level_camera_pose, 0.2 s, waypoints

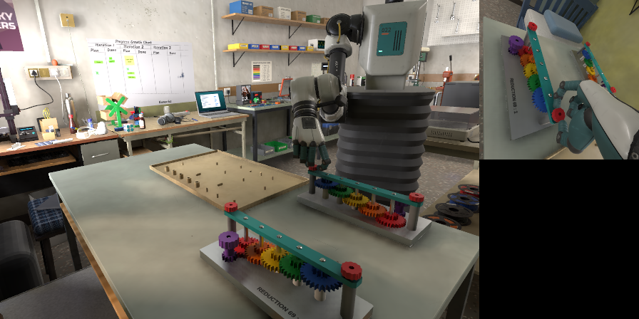R 184 254 708, -1 100 0, -4 0 -100, 4, tips 6 33 107, 29 60 108, 6 44 71, -10 41 63, -21 40 57. Base. Camera 1160, -1 30 95, 100 3 0
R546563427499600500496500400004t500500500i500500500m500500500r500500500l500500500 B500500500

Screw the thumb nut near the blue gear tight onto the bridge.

R546564427499600500496500400000t506503498i496496497
